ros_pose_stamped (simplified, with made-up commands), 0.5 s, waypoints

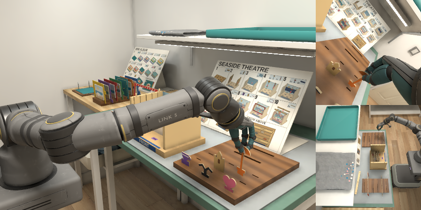R 519 -370 121, 14 -1 -99, 99 0 14, 0, tips 13 37 104, 17 48 106, 4 48 106. Base. Camera -33 -779 445, 55 78 -29, 81 -58 -2
pose: {position: {x: 0.5189, y: -0.3702, z: 0.1209}, orientation: {x: 0.704, y: 0.707, z: 0.047, w: 0.053}}
gripper: {position: 0.0000}
thumb: {thumb_x: 0.0133, thumb_y: 0.0366, thumb_z: 0.1038}
index: {index_x: 0.0174, index_y: 0.0481, index_z: 0.1058}
middle: {middle_x: 0.0037, middle_y: 0.0476, middle_z: 0.1059}
base: {forward: 0.0000, left: 0.0000, turn_left: 0.000}

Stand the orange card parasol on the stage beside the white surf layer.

pose: {position: {x: 0.5492, y: -0.2093, z: 0.2301}, orientation: {x: 0.700, y: 0.710, z: 0.041, w: 0.062}}
thumb: {thumb_x: 0.0135, thumb_y: 0.0449, thumb_z: 0.1007}
index: {index_x: 0.0171, index_y: 0.0437, index_z: 0.1042}
middle: {middle_x: 0.0038, middle_y: 0.0440, middle_z: 0.1044}
